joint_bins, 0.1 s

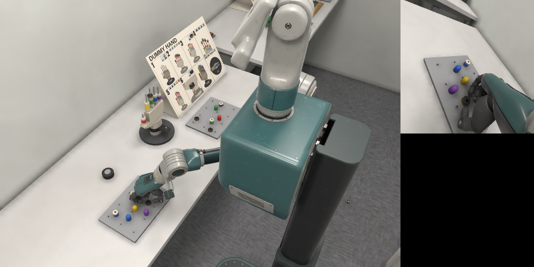R joints 7 20 -46 105 8 -59 18, 414 32 772, 0 0 -100, 84 54 0, 19, tips 17 23 106, 17 71 108, 6 43 74, -10 40 66, -21 39 59. Torso joints 778. Base. Camera -84 523 1809, 35 -60 -71, -86 -50 0

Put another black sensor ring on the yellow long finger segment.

128 127 128 127 128 128 128 51 128 128 128 128 128 128 128 128 128 128 128 128 128 128 128 128 128 128 128
